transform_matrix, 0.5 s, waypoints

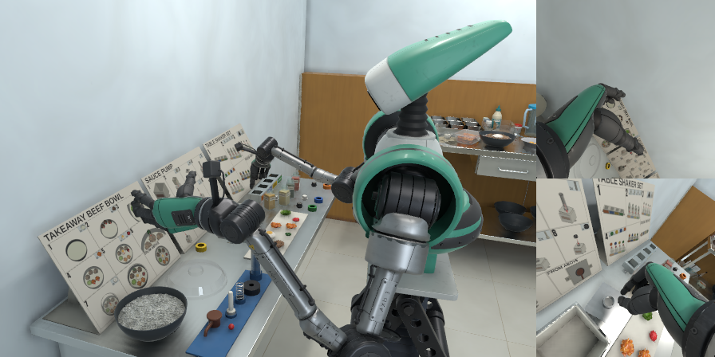R 531 -567 160, 21 5 -98, 27 -96 1, 0, tips 15 38 124, 16 56 126, 6 44 74, -10 40 66, -21 39 60. L 478 247 471, 56 -83 10, -81 -51 28, 96, tips 15 12 123, 21 -106 124, 4 -106 125, -13 -107 122, -28 -104 102. Base. Camera 83 988 797, 22 -91 -35, -97 -24 1
right matrix: 0.939 0.274 0.207 0.531 0.269 -0.962 0.053 -0.567 0.214 0.005 -0.977 0.160; gripper: 0.000; thumb: 0.015 0.038 0.124; index: 0.016 0.056 0.126; middle: 0.006 0.044 0.074; ring: -0.010 0.040 0.066; little: -0.021 0.039 0.060
left matrix: 0.185 -0.810 0.556 0.478 0.235 -0.513 -0.826 0.247 0.954 0.284 0.096 0.471; gripper: 0.096; thumb: 0.015 0.012 0.123; index: 0.021 -0.106 0.124; middle: 0.004 -0.106 0.125; ring: -0.013 -0.107 0.122; little: -0.028 -0.104 0.102
base: 0.000 0.000 0.000

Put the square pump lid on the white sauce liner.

right matrix: 0.905 0.240 0.352 0.520 0.226 -0.971 0.081 -0.574 0.361 0.007 -0.933 0.143; gripper: 0.031; thumb: 0.015 0.014 0.124; index: 0.015 0.080 0.126; middle: 0.006 0.043 0.074
left matrix: 0.189 -0.810 0.556 0.478 0.234 -0.512 -0.826 0.248 0.954 0.286 0.093 0.471
